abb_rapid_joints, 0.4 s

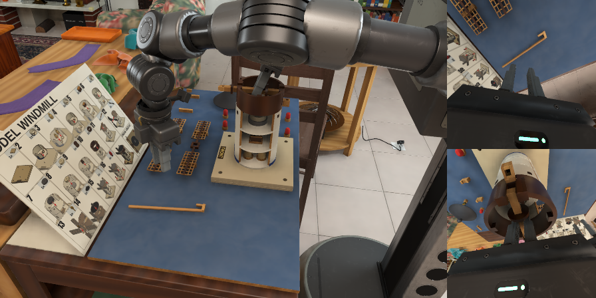R joints 128 -9 -120 111 -53 6 -154, 475 17 248, 34 0 -94, -2 100 -1, 11. L joints 103 12 -129 58 -65 30 6, 666 240 163, 0 0 -100, -74 67 0, 25. Torso joints 755. Base. Camera 432 808 661, 13 -78 -61, -99 -17 1
T_ROB_R: MoveAbsJ [128.2,-9.4,-119.8,111.2,-53.4,6.0,-153.6], vmax, fine, tool0;
T_ROB_R: g_MoveTo 10.9;
T_ROB_L: MoveAbsJ [103.3,12.3,-129.1,57.6,-65.0,29.9,5.5], vmax, fine, tool0;
T_ROB_L: g_MoveTo 24.6;
Set_torso [755.5];
Set_base [0.0,0.0,0.0];

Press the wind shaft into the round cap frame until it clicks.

T_ROB_R: MoveAbsJ [127.0,-9.9,-120.4,111.1,-53.3,4.7,-153.3], vmax, fine, tool0;
T_ROB_R: g_MoveTo 0.0;
